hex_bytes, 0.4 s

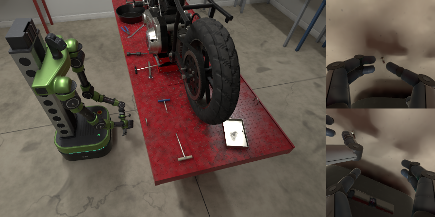R -386 1834 1276, -30 95 3, 60 21 -77, 92, tips 0 -55 146, 12 54 147, -12 54 147. L -376 1869 1393, 0 100 0, 17 0 -98, 21, tips 0 20 129, 12 -18 131, -12 -18 131. Base. Camera 1906, 2 76 65, 100 -2 0

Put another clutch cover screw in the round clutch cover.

80080080080080080044080080080080080080080080080080582D9088047FF8A5D53800800800800800800800800800800800800
